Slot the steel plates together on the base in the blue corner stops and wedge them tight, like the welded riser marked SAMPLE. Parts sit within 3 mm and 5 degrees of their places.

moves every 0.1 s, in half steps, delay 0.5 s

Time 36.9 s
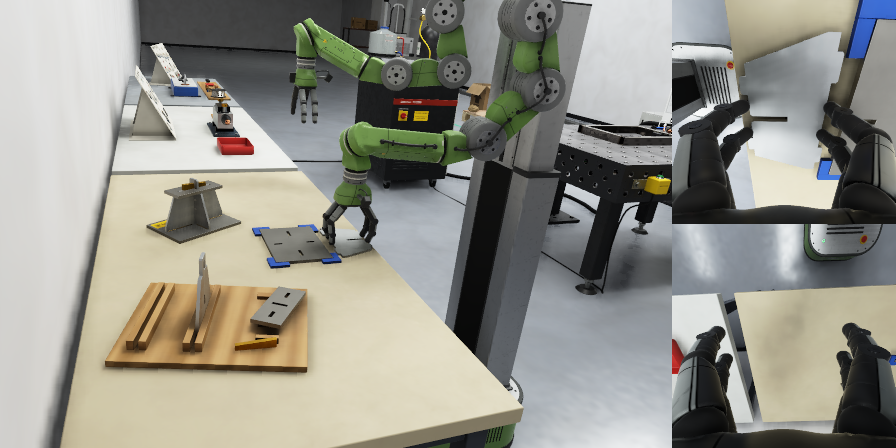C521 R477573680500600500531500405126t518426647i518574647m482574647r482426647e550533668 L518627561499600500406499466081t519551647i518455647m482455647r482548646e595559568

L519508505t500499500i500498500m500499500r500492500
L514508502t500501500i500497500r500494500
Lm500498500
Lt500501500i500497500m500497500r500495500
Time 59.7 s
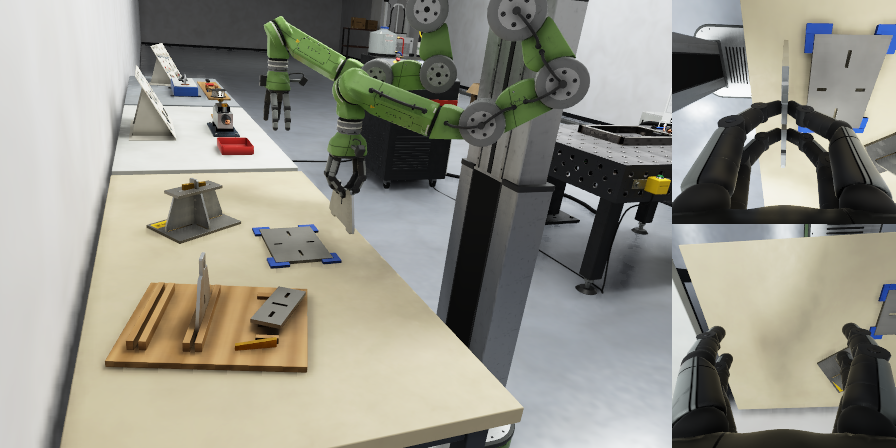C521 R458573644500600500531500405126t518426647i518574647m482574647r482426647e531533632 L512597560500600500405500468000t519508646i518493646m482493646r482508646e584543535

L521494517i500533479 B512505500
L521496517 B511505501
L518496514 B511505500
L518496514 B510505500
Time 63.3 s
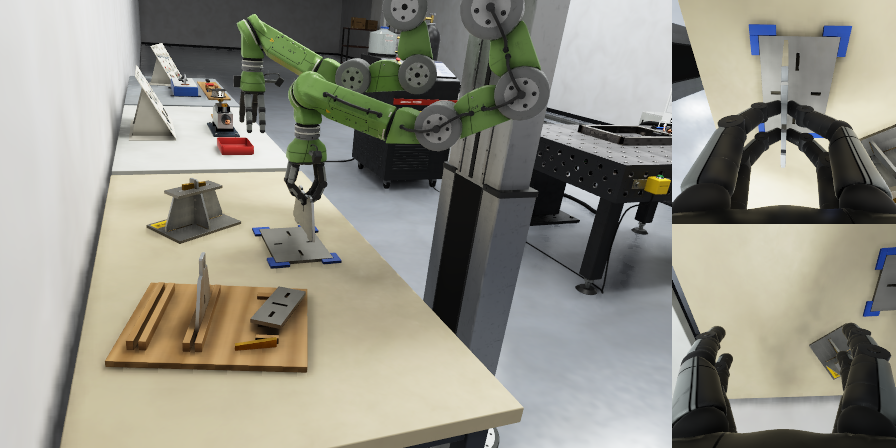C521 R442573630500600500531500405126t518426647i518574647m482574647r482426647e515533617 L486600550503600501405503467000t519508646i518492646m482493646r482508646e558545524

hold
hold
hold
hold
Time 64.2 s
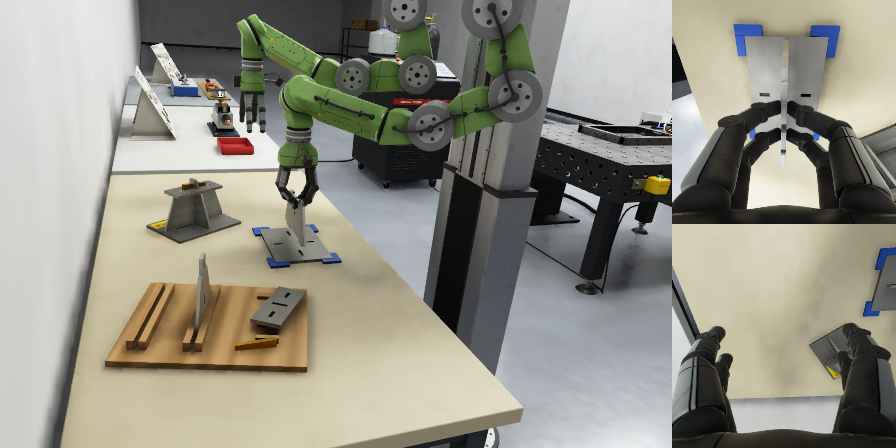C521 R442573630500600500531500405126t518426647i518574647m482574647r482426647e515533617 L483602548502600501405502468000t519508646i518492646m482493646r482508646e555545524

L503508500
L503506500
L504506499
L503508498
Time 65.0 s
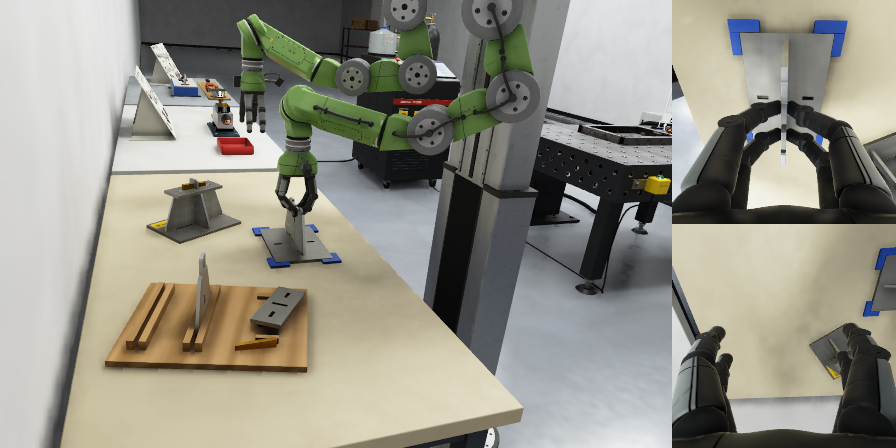C521 R442573630500600500531500405126t518426647i518574647m482574647r482426647e515533617 L483608549502600501405502468000t519508646i518492646m482493646r482508646e555547524

hold
L503502500t500481489i500526485m500526486r500474485
Lt500493497i500510496m500509496r500490496
L503496500t500501500i500499500m500499500r500501500
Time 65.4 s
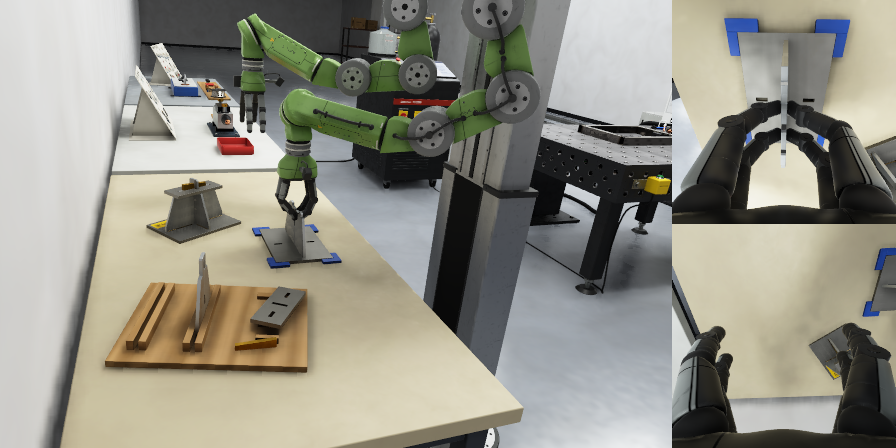C521 R442573630500600500531500405126t518426647i518574647m482574647r482426647e515533617 L483609548502600501405502468000t519507646i518492646m482493646r482508646e555548524

L503482500t500501500i500499500m500499500r500501500
L503462500t500501500i500499500m500499500r500501500
L502434499t500502499i500499499m500499499r500501499
L503416495500504500500t500506499i500494499m500494499r500505499
L496412475500506500500t500512500i500488500m500488500r500512500
L486424450500508500500t500515501i500484500m500484500r500515501
L474454421500508500500r500512501
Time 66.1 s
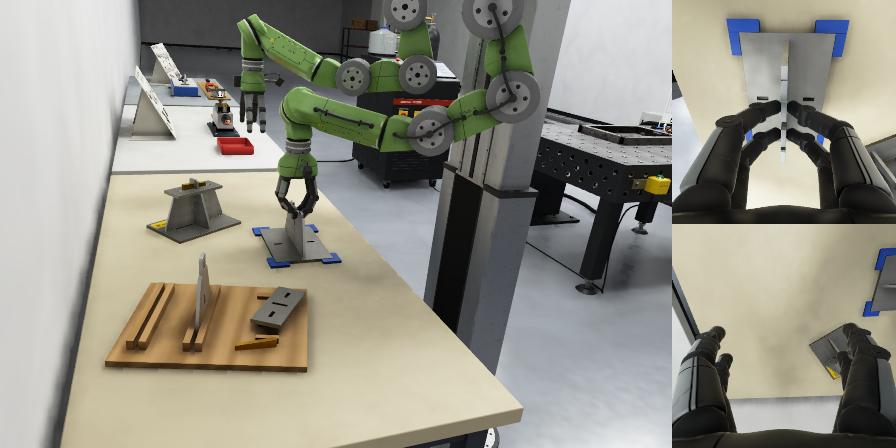C521 R442573630500600500531500405126t518426647i518574647m482574647r482426647e515533617 L483607548502600501405502468004t519510646i518490647m482490647r482510646e555548524

L468484401499508498500m500493500
L463502392499508498500
L462502390498508501500
L464502389498508501500
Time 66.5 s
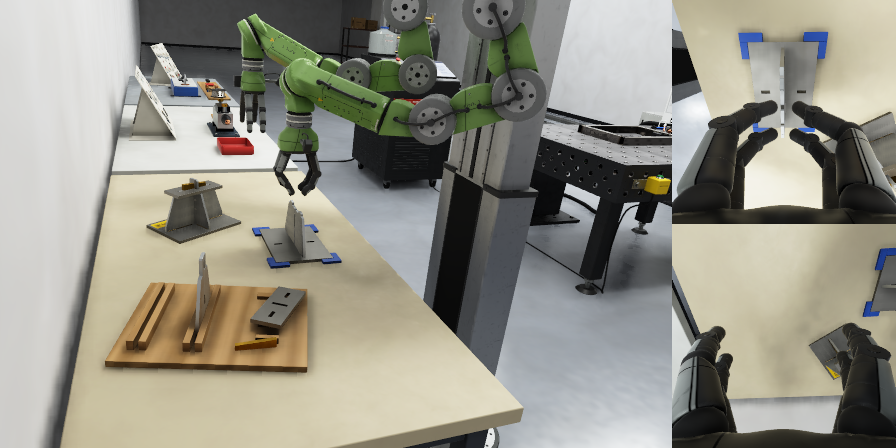C521 R442573630500600500531500405126t518426647i518574647m482574647r482426647e515533617 L482591546501600501404501470021t519519646i518482646m482483646r482517646e555542524

L464502389498508501500
L464500389497508502500
L465502390497508502500
L463502392498508501500
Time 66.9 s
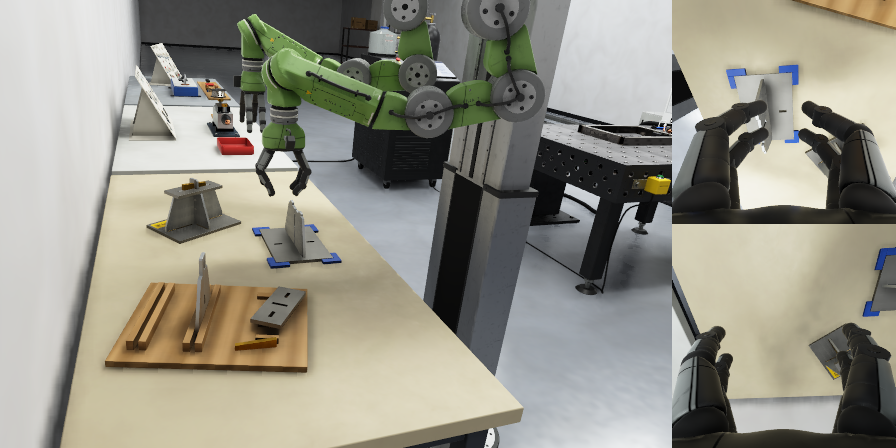C521 R442573630500600500531500405126t518426647i518574647m482574647r482426647e515533617 L475588526502600501403502476038t519527646i518473646m482474646r482526646e551538520

L462502390500508503500
L462500390498508504500
L463500392497508502500
L463500392497506502500
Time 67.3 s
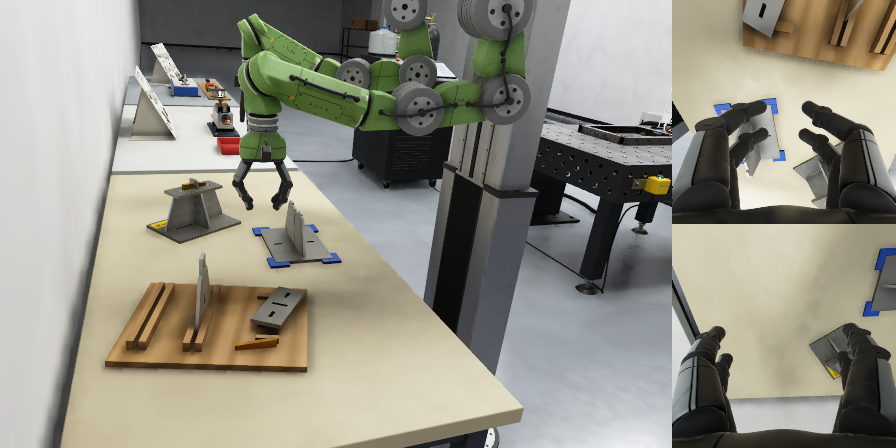C521 R442573630500600500531500405126t518426647i518574647m482574647r482426647e515533617 L467588503501600501402502482039t519527646i518473646m482473646r482527646e543536514

L464500396500506503500
L468500408500506503500
L474500424498506504500
L484500447
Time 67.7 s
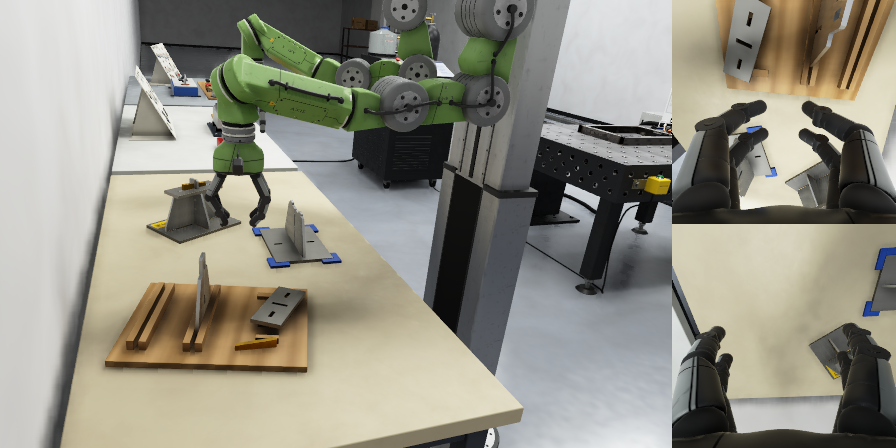C521 R442573630500600500531500405126t518426647i518574647m482574647r482426647e515533617 L459589480501600501401501488039t519527646i518473646m482473646r482527646e533532505

L491500469497502502500
L497498487
hold
L501498502
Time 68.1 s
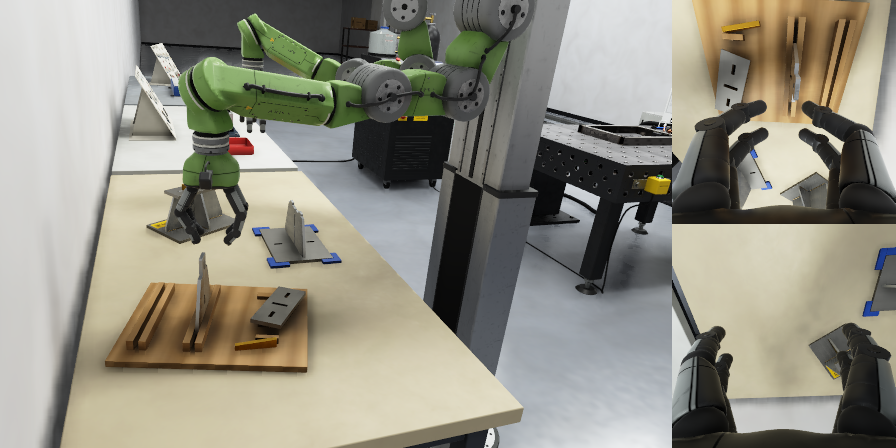C521 R442573629500600500531500405126t518426647i518574647m482574647r482426647e515533617 L451589460501600501400501492039t519527646i518473646m482473646r482527646e522527493

hold
hold
hold
hold
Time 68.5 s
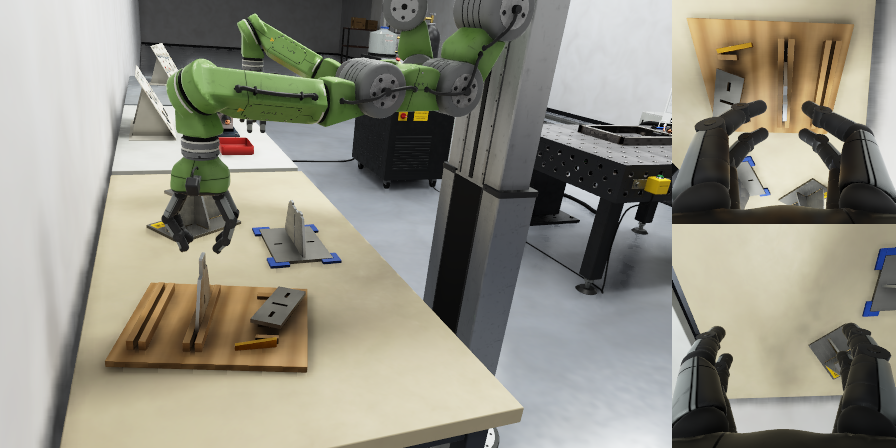C521 R442573629500600500531500405126t518426647i518574647m482574647r482426647e515533617 L449589453500600500400500494039t519527646i518473646m482473646r482527646e518524489

hold
hold
hold
L501500502
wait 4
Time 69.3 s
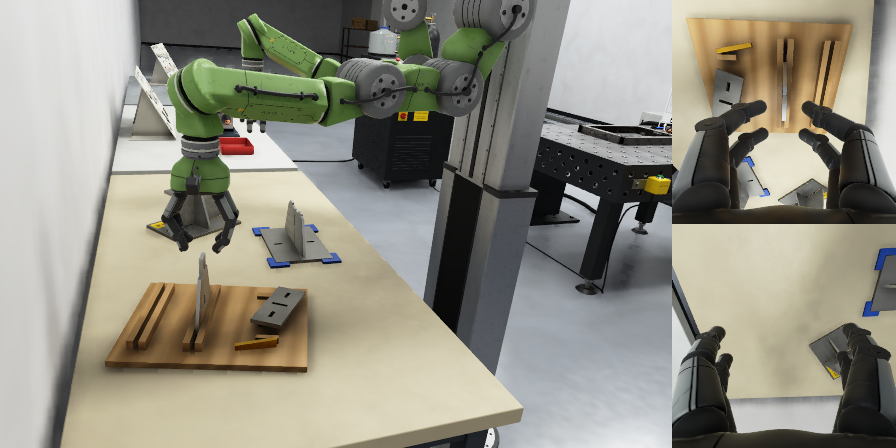C521 R442573629500600500531500405126t518426647i518574647m482574647r482426647e515533617 L449589454500600500400500493039t519527646i518473646m482473646r482527646e518524489

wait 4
L502512499t500495500i500504500m500504500r500495500
L503528498t500490500i500510500m500510500
L503548498500502500500t500496500m500504500r500495500
L502556499t500495500i500504500m500504500r500495500
L503556500i500503500m500503500r500495500
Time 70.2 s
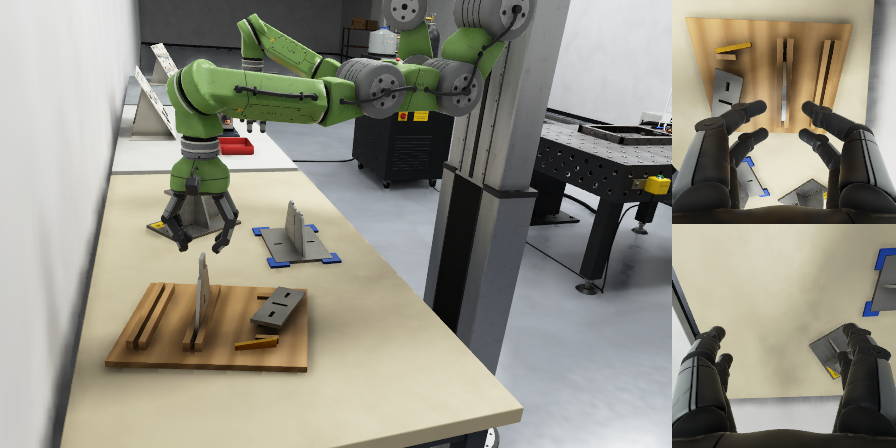C521 R442573629500600500531500405126t518426647i518574647m482574647r482426647e515533617 L449590454500600500400500493039t519527646i518473646m482473646r482527646e518524489

L504548502i500503499m500504499r500497499
L503532500t500492497i500514496m500513496r500488496
L503520500t500499500i500502500m500502500r500498500
L503508500t500494498i500507498m500507498r500492498
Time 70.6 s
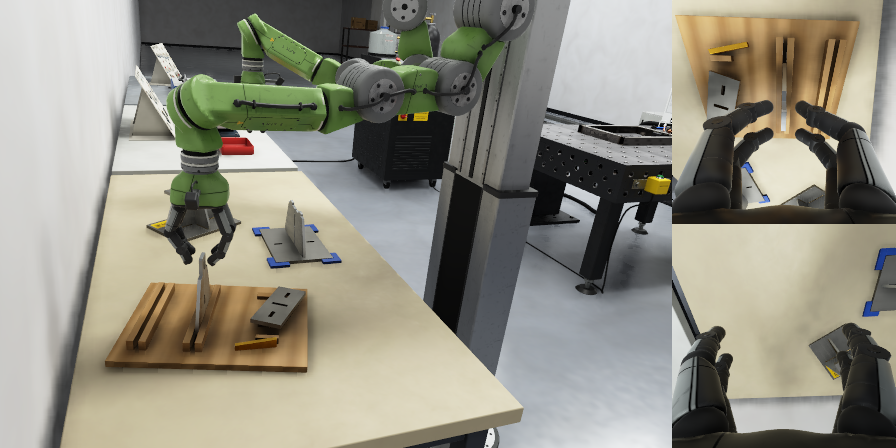C521 R442573629500600500531500405126t518426647i518574647m482574647r482426647e515533617 L449597453500600500400500494023t519520646i518481646m482480646r482522646e518526489

Lt500504501i500494502m500495502r500504502
hold
Lt500504502r500505502
Lt500502501i500499501m500498501r500501501
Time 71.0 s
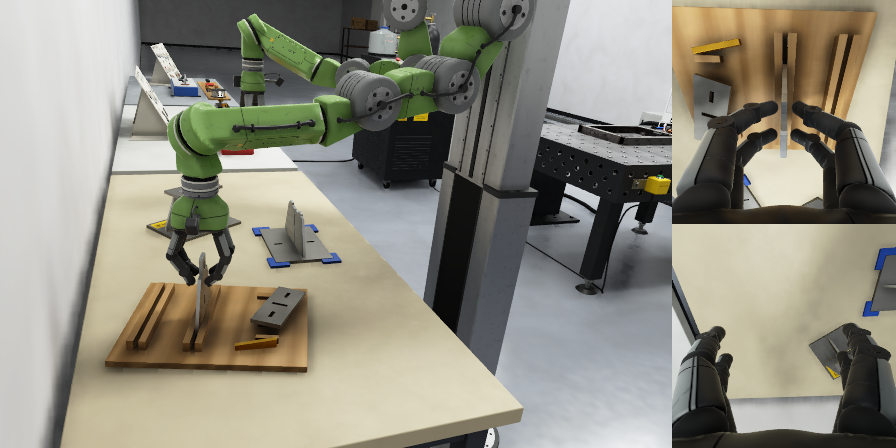C521 R442573629500600500531500405126t518426647i518574647m482574647r482426647e515533617 L449606453500600500400500494010t519514645i518488644m482487644r482513645e517530488

Lt500496500i500504500m500504500r500496500
Lt500495500m500504500r500495500
Lt500495500i500505500m500505500r500495500
Lt500496500i500504500m500504500r500495500
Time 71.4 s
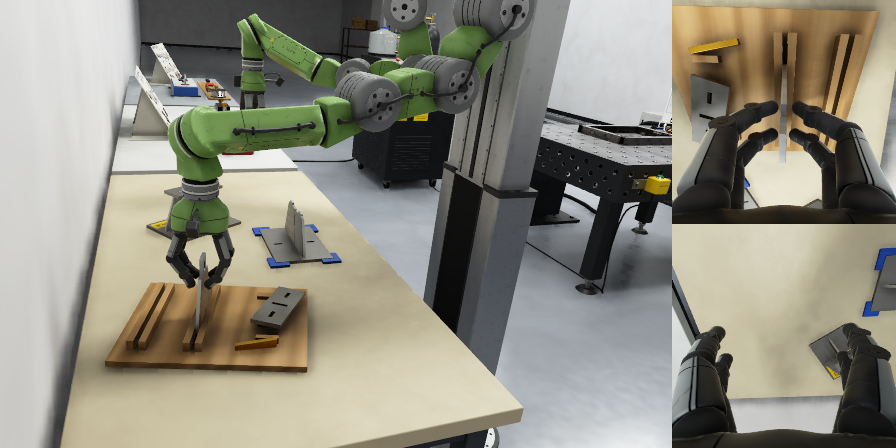C521 R442573629500600500531500405126t518426647i518574647m482574647r482426647e515533617 L449607453500600500400500494016t519516646i518485646m482485646r482515646e517530488

Lt500495500i500504500m500504500r500495500
Lt500495500i500505500m500505500r500495500
Lt500495500i500499500m500502500r500499500
Lt500495497i500510496m500509496r500490495
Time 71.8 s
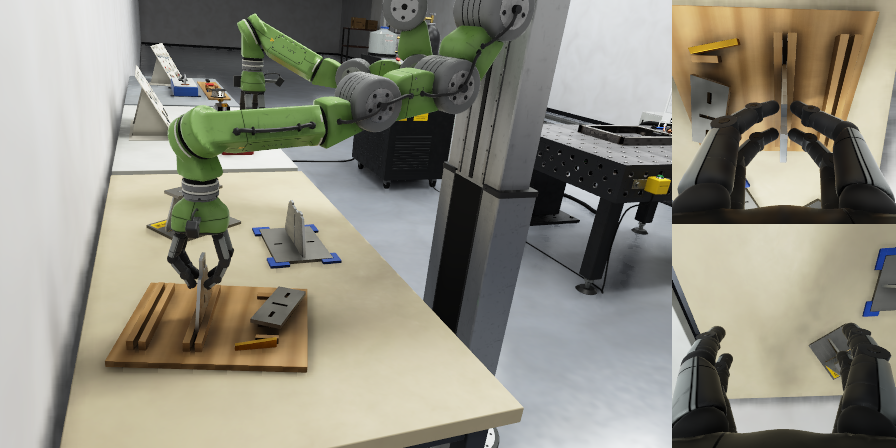C521 R442573629500600500531500405126t518426647i518574647m482574647r482426647e515533617 L449607453500600500400500494010t519513646i518487646m482487646r482512647e517530488

Lt500486492i500523487m500523488r500477487
Lt500478486i500535478m500534478r500466478
Lt500477486i500535477m500534477r500466477
Li500534478m500533478
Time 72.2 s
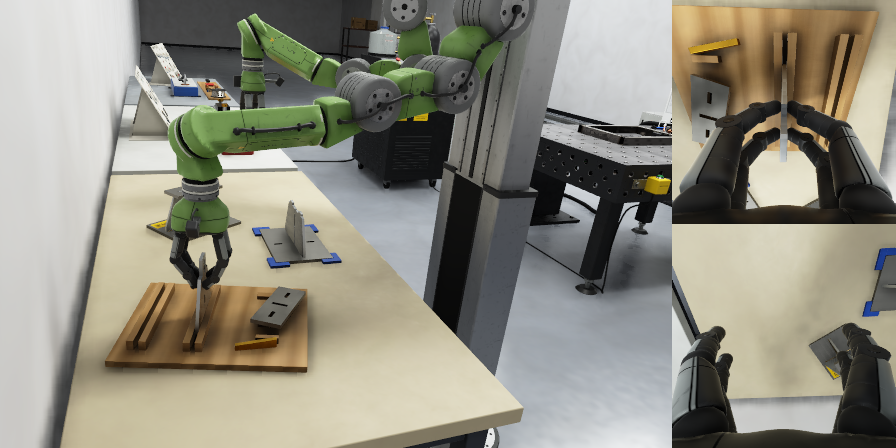C521 R442573629500600500531500405126t518426647i518574647m482574647r482426647e515533617 L449607453500600500400500494003t519509647i518490647m482490647r482509647e517530488

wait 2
L503494500r500467478
L503488500
L501476502
L501462502
L501454502
L503446500
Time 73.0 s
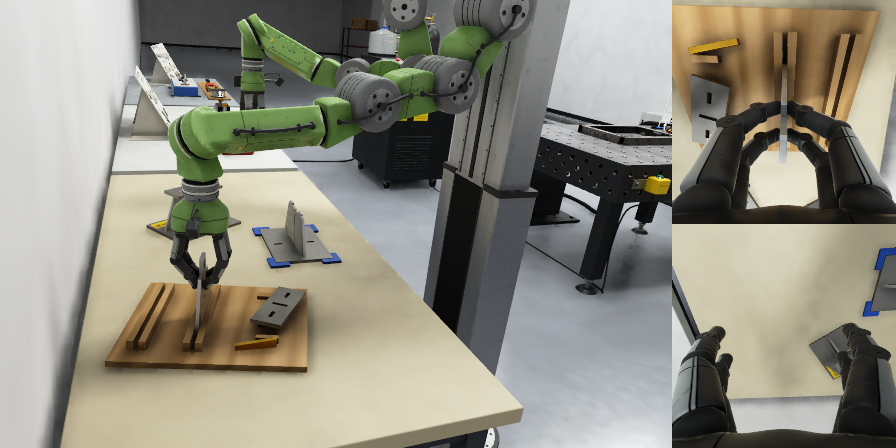C521 R442573629500600500531500405126t518426647i518574647m482574647r482426647e515533617 L449607453500600500400500494000t519507646i518492646m482492646r482507646e517530488

L504452502
L504466502
L503480500
hold
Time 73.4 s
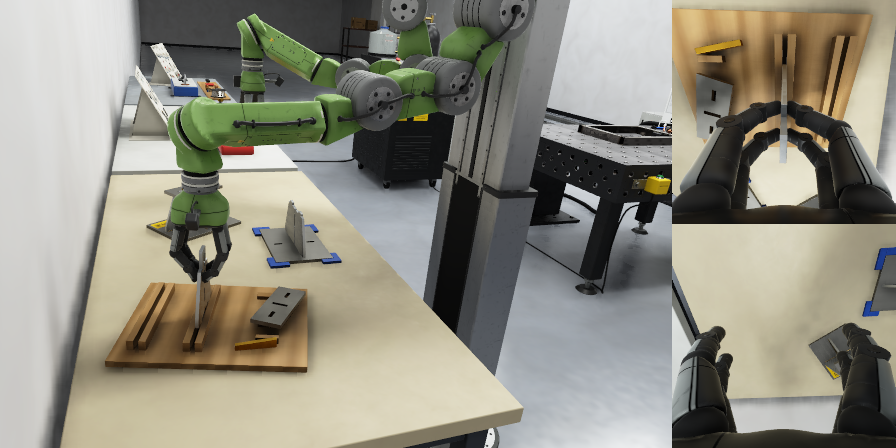C521 R442573629500600500531500405126t518426647i518574647m482574647r482426647e515533617 L449602453500600500400500494000t519507646i518492646m482492646r482507646e517529489

hold
hold
L502492503500498500500
L504478505500490500500
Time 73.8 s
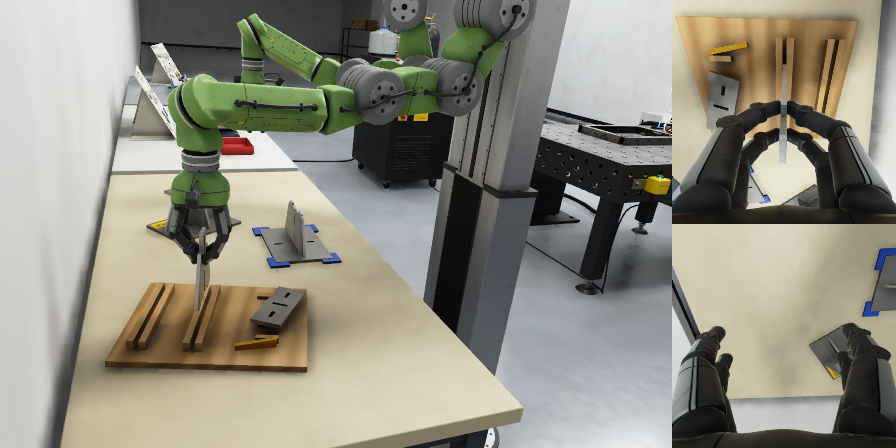C521 R442573629500600500531500405126t518426647i518574647m482574647r482426647e515533617 L449595453500600500400500494000t519507646i518492646m482492646r482507646e518527489

L507462512500480500500
L513454533500466500500
L524456560500456500500
L534464585500448500500
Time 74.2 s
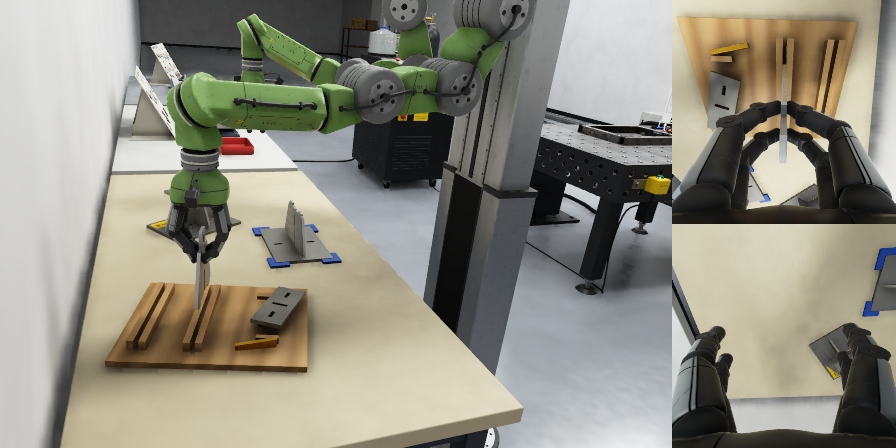C521 R442573629500600500531500405126t518426647i518574647m482574647r482426647e515533617 L449594453500600500400500494000t519507646i518492646m482492646r482507646e518526489

L540470603502442499500e545520554
L542476612502440499500
L540476613502442499500
L542482612503442498500
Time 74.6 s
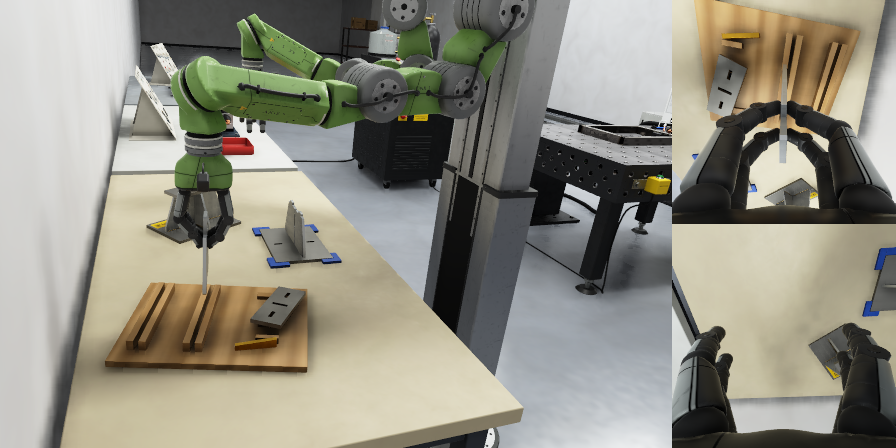C521 R442573629500600500531500405126t518426647i518574647m482574647r482426647e515533617 L450588457500600500403500476000t519507646i518492646m482492646r482507646e520526491

L542484612503440498500
L542488612503440498500
L542490612502442499500
L542494612502442499500
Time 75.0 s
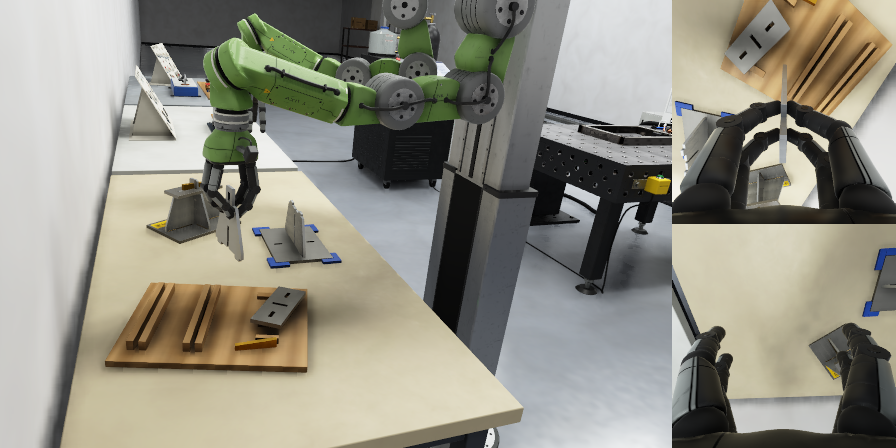C521 R442573630500600500531500405126t518426647i518574647m482574647r482426647e515532617 L458582478499600499420498440000t519507646i518492646m482492646r482507646e530531502

L543498613503442498500
L543498613503440498500
L542500612502440499500
L542500612502442499500
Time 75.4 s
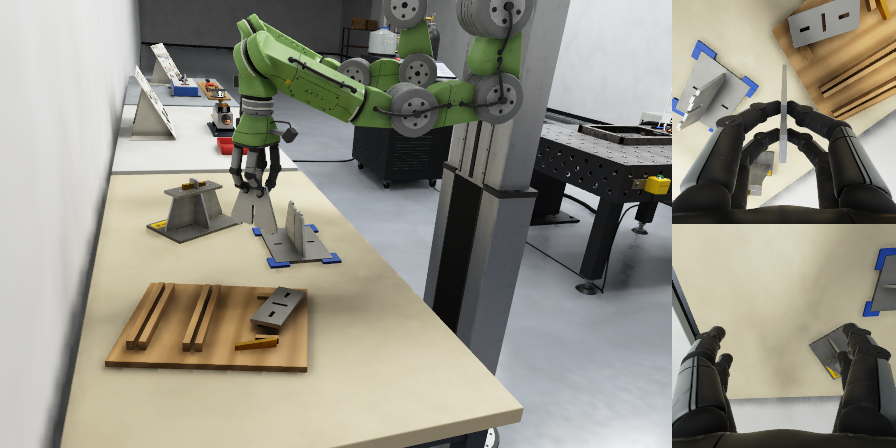C521 R442573629500600500531500405126t518426647i518574647m482574647r482426647e515533617 L466579501499600500452499413000t519507646i518492646m482492646r482507646e539536512

L541502608502444499500
L536508588502452499500
L527518567502464499500
L517522538502480499500
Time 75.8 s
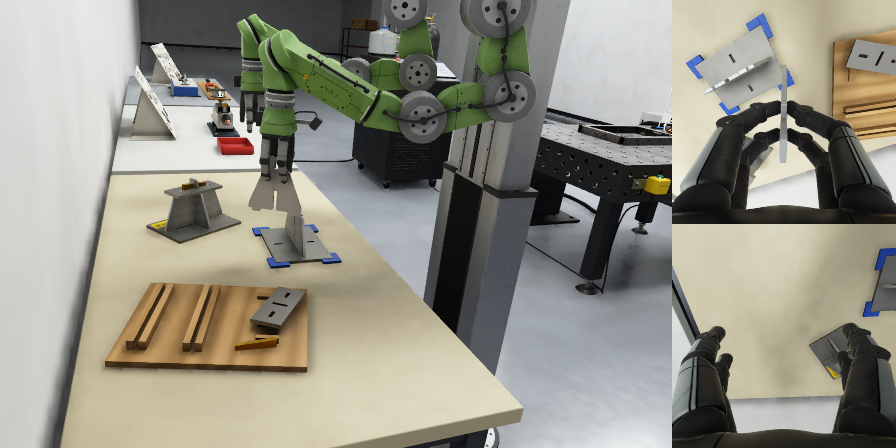C521 R442573630500600500531500405126t518426647i518574647m482574647r482426647e515533617 L474578524499600500492499400000t519507646i518492646m482492646r482507646e547540519

L508522514503492500500
L504512502
hold
L504496499
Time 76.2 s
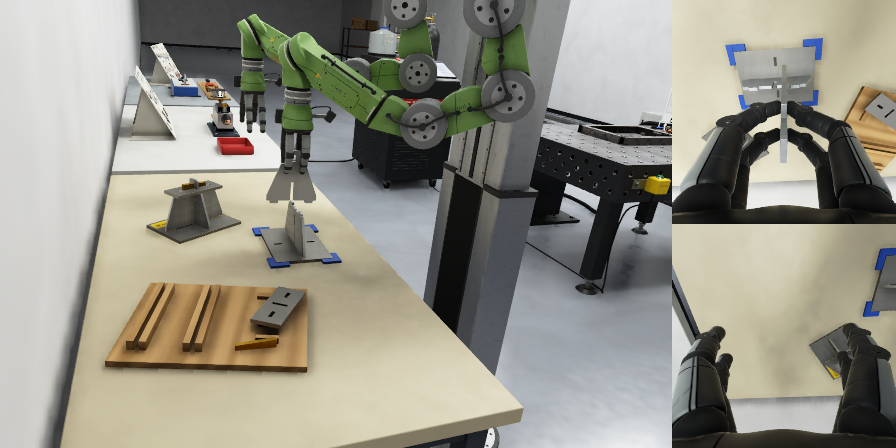C521 R442573630500600500531500405126t518426647i518574647m482574647r482426647e515533617 L481580545499600499528499404000t519507646i518492646m482492646r482507646e551544525

hold
hold
L502496499
hold
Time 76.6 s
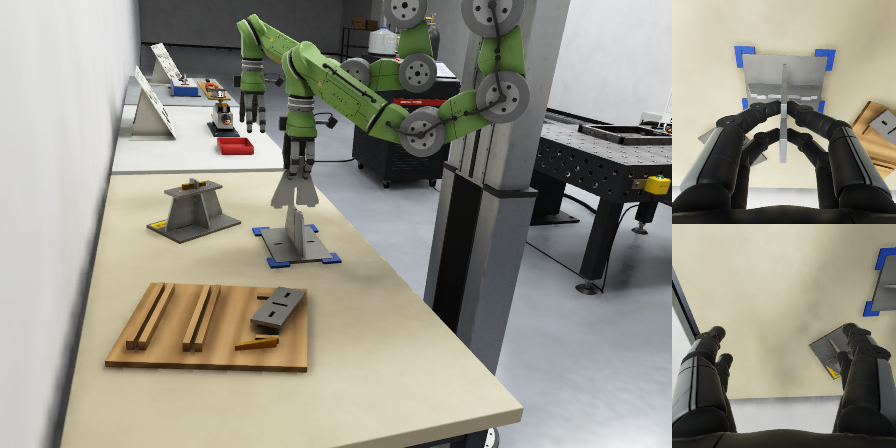C521 R442573630500600500531500405126t518426647i518574647m482574647r482426647e515533617 L482584548500600500534500406000t519507646i518492646m482492646r482507646e551549526

hold
hold
hold
hold
hold
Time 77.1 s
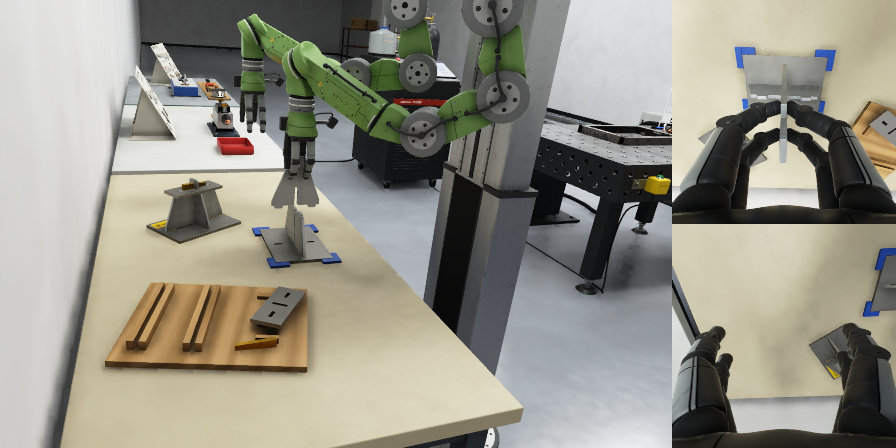C521 R442573630500600500531500405126t518426647i518574647m482574647r482426647e515533617 L483584548500600500534500406000t519507646i518492646m482492646r482507646e552549526

L503498498
hold
L503496498
hold
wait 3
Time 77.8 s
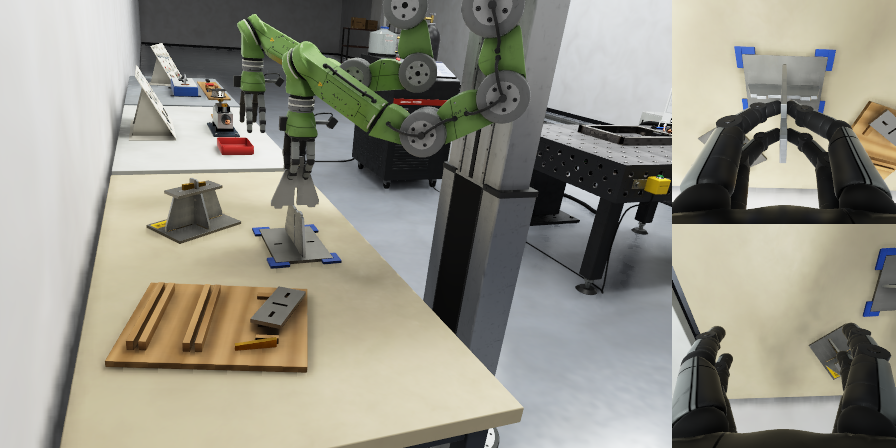C521 R442573630500600500531500405126t518426647i518574647m482574647r482426647e515533617 L483584548500600500534500406000t519507646i518492646m482492646r482507646e552549526

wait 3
L504502499
L506506501
L506508501
L504510499e500500500
L504522499e504502499
L504536499e508510497
L504546499e508518497
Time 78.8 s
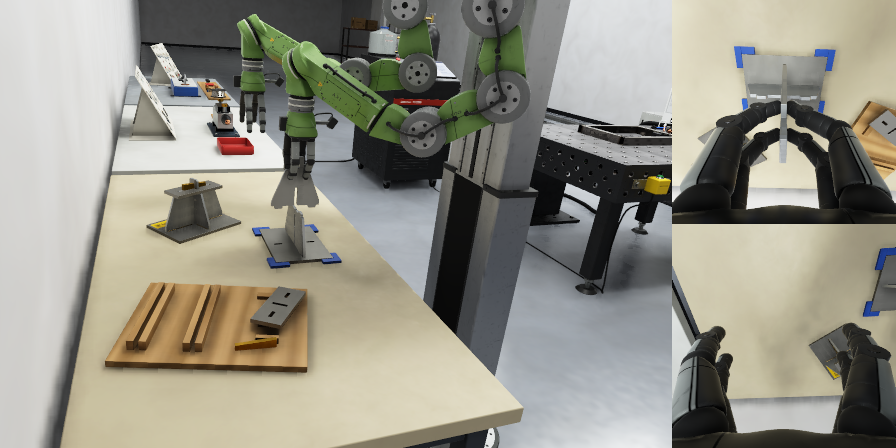C521 R442573630500600500531500405126t518426647i518574647m482574647r482426647e515533617 L483585548500600500534500406000t519507646i518492646m482492646r482507646e552549525

L502544499
L502532499500500500500
L502520499m500534477r500467479
L504516499
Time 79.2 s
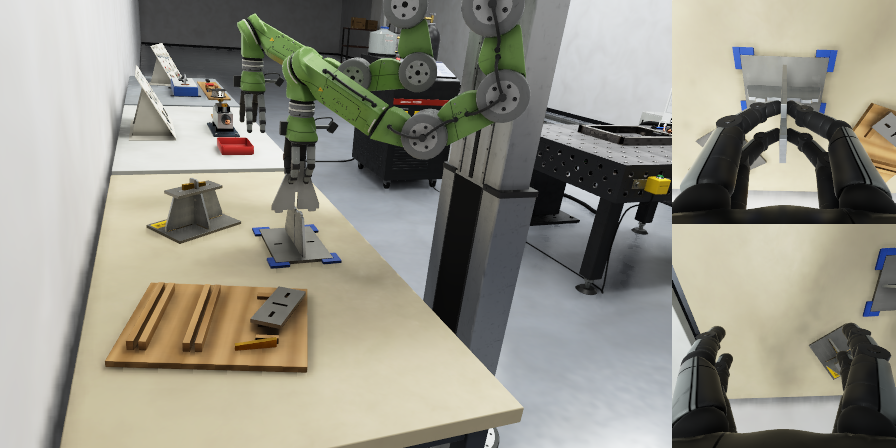C521 R442573630500600500531500405126t518426647i518574647m482574647r482426647e515532617 L483588548500600500534500406000t519507646i518492646m482492646r482507646e553550525

L504514499
L502506499
L502500499
hold
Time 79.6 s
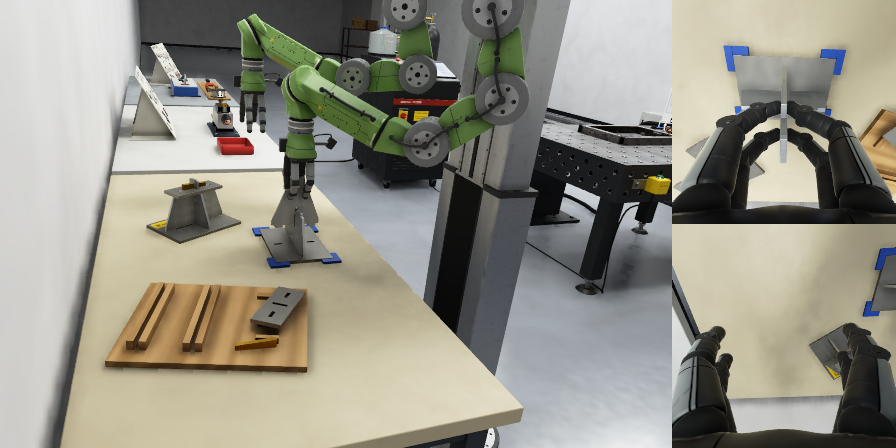C521 R442573630500600500531500405126t518426647i518574647m482574647r482426647e515533617 L483597548500600500534500406000t519507646i518492646m482492646r482507646e554554525

hold
L503508498
L503520498
L502528499
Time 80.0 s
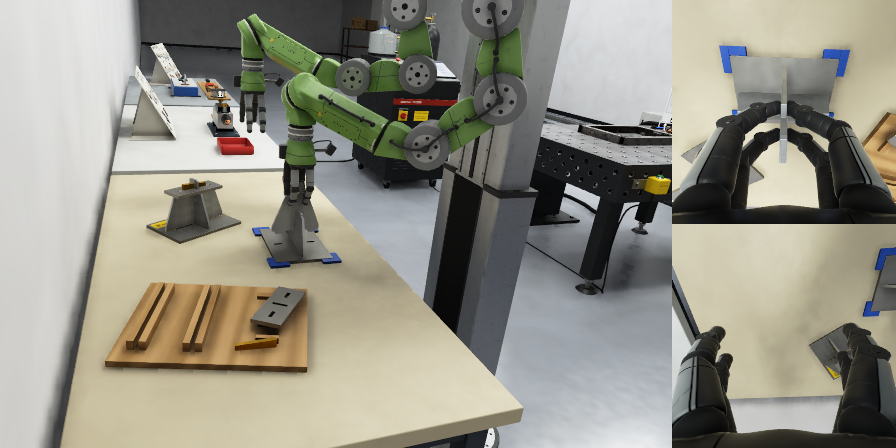C521 R442573630500600500531500405126t518426647i518574647m482574647r482426647e515533617 L483601548500600500534500406000t519507646i518492646m482492646r482507646e554556525

L502526499
L503526500
L504524499
L503514498
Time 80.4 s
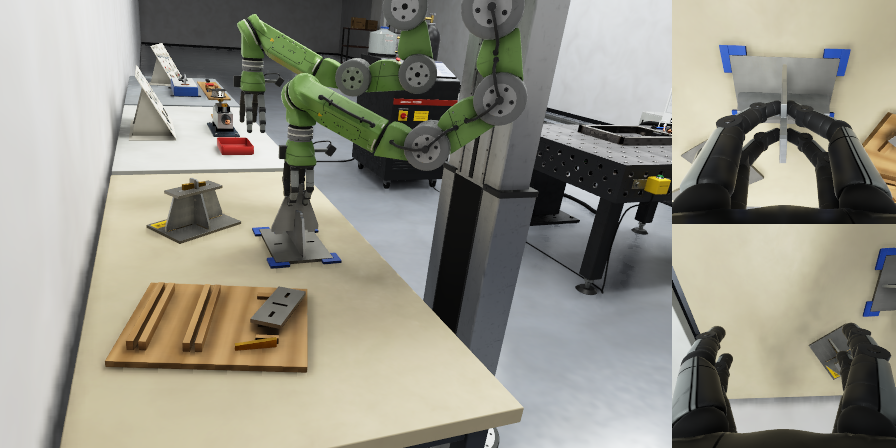C521 R442573630500600500531500405126t518426647i518574647m482574647r482426647e515533617 L483602548500600500534500406000t519507646i518492646m482492646r482507646e555556525

hold
hold
hold
L502502499t500483491i500527485m500527484r500474486
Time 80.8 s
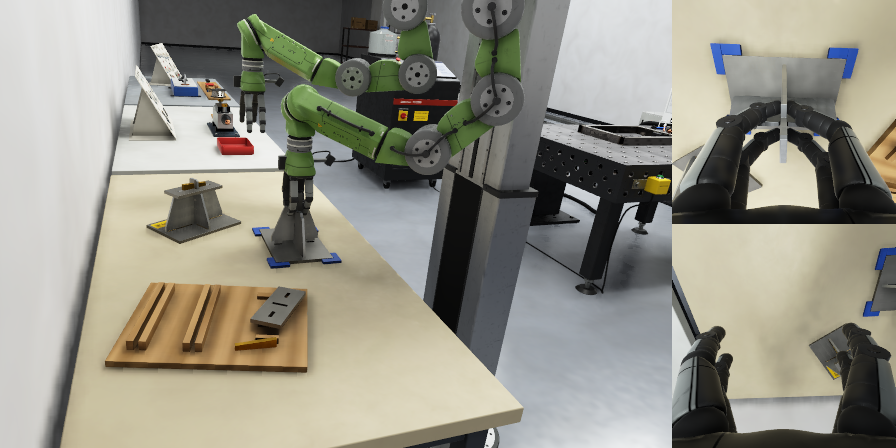C521 R442573630500600500531500405126t518426647i518574647m482574647r482426647e515533617 L483608548500600500534500406000t519507646i518492646m482492646r482507646e555558524

L502498499t500494497i500510496m500510496r500491496
L502484499t500501500i500499500m500499500r500501500
L502464499t500501500i500499500m500499500
L502436499t500501499i500499499m500499499r500501499
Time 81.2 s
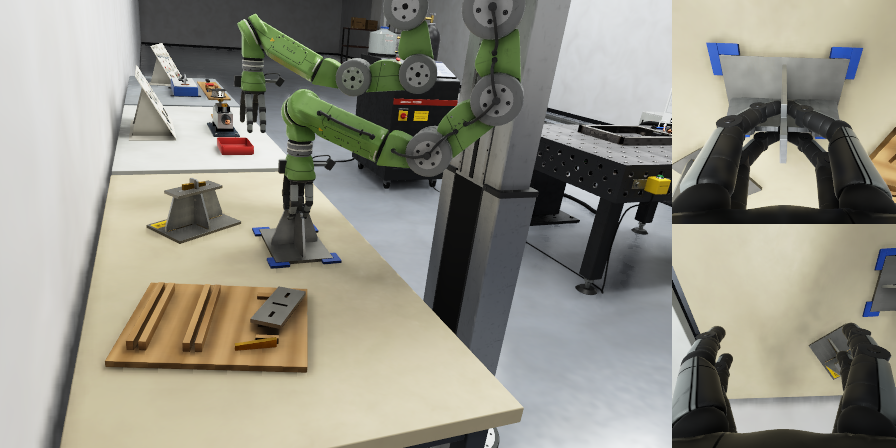C521 R442573630500600500531500405126t518426647i518574647m482574647r482426647e515533617 L483610548500600500534500406000t519507645i518492646m482492646r482507646e556559524

L504422492500502500500t500502499i500499499m500499499r500501499
L504426466500506500500t500506500i500495500m500495500r500507500
L502440435499512498500t500512501i500488500m500488501r500512501
L500466406499518498500t500516501i500484501m500484501r500517501
L497490393499522498500t500518501i500482501m500481501r500519501
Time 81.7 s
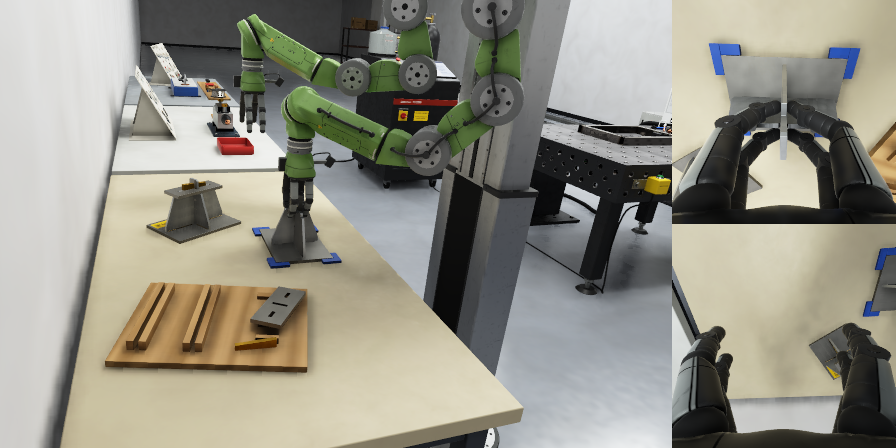C521 R442573630500600500531500405126t518426647i518574647m482574647r482426647e515533617 L483607548500600500534500406004t519509646i518489647m482490646r482509647e555558524

L499502389498522497500t500518500i500482500m500481500r500519500
L498504387496522498500t500518500i500481500m500481500r500519500
L500508386496522501500t500518500i500481500m500481500r500519500
L501512388496524501500t500518500i500481500m500481500r500519500
